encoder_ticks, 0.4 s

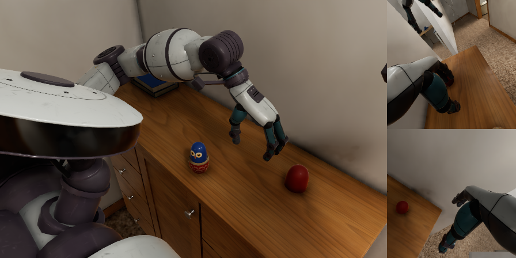R joints 39 114 25 122 -79 71 -138, 587 -369 265, 0 0 -100, 100 0 0, 119, tips 21 -13 152, 30 130 154, 6 130 155. L joints 126 38 -69 121 98 -71 5, 568 -53 123, -1 0 -100, -18 98 0, 72, tips 21 -12 153, 34 -104 154, 9 -104 155. Torso joints 281. Base. Camera 104 -345 608, 52 58 -62, 72 -69 -4
2493,3340,2338,3436,1153,2857,476,119,21,-13,152,30,130,154,6,130,155,3485,2476,1263,3421,3167,1237,2110,72,21,-12,153,34,-104,154,9,-104,155,281,0,0,2048

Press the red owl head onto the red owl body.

2493,3339,2338,3437,1152,2856,477,119,21,-13,152,30,130,154,6,130,155,3497,2355,1229,3301,3114,1253,2118,73,21,-11,153,34,-105,154,9,-105,155,281,0,0,2048
